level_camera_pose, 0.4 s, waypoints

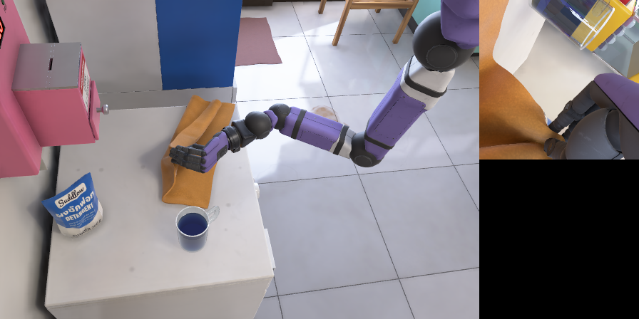R -83 874 616, -99 7 8, -8 -1 -100, 0, tips 16 40 121, 22 55 121, 3 50 124, -13 48 120, -27 49 106. Base. Camera 1009, 8 81 58, 100 -9 0
R479719404401507508492499400000t500500500i500500500m500500500r500500500l500500500 B500500500

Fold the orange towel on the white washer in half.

R480718404400504507493500400000t506538475i497474488m503485491r500501500l500500501
